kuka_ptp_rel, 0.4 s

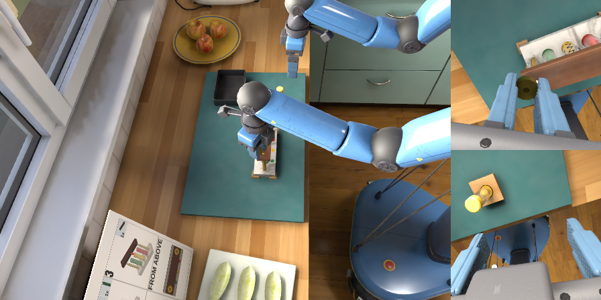R joints -5 24 91 0 -115 5, 565 -171 163, 0 0 -100, 0 -100 0, 94. L joints -5 32 79 0 -111 163, 609 166 163, 0 0 -100, -38 -92 0, 23. Torso joints 845. Camera 457 696 1066, 23 -48 -85, -96 -26 -11

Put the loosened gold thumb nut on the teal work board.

R: PTP_REL {A1 0.06, A2 -0.12, A3 0.26, A4 0.03, A5 -0.10, A6 -0.05}
L: PTP_REL {A1 4.97, A2 6.35, A3 -12.01, A4 -0.05, A5 5.70, A6 -4.99}
L: GRIP(0.4)
